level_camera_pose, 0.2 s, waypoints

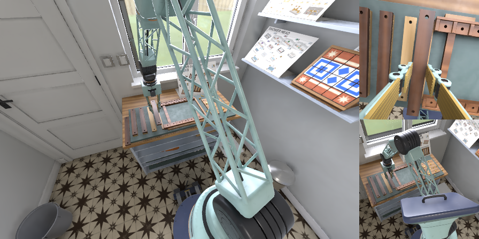R -191 643 697, -1 100 0, 95 1 32, 35. Camera 749, 0 74 68, 100 0 0
R452661424499600500595501532035

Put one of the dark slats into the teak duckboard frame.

R464660428500600500595500531025
